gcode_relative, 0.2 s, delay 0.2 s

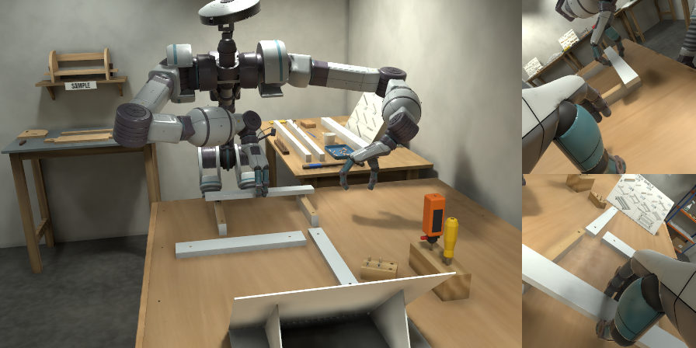R 451 64 868, 1 0 -100, 100 2 1, 41, tips 22 26 153, 30 87 155, 6 87 154. L 543 403 890, 0 -15 -99, 0 99 -15, 76, tips 21 -10 153, 29 -106 154, 5 -106 155. Base. Camera 2153 -198 1496, -94 15 -31, 16 99 -3

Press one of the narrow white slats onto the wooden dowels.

T1 G91 G1 X-0.1 Y0.4 Z-2.5 A0.0 B0.0 C0.0 S25.4
T1 M100 (thumb) 0.0 -1.0 0.0
T1 M100 (index) 0.0 1.0 0.0
T2 G91 G1 X0.0 Y0.0 Z0.0 A0.0 B0.0 C0.0 S75.9
